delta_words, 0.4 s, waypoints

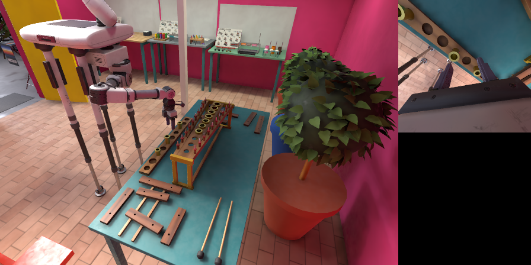R -172 750 1137, 0 100 -1, 56 -1 -83, 57. Base. Camera 933, 1 58 82, 100 -1 0

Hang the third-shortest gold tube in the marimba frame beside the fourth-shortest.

R left 34 down 80 away 24 tipaway 0 B500500500
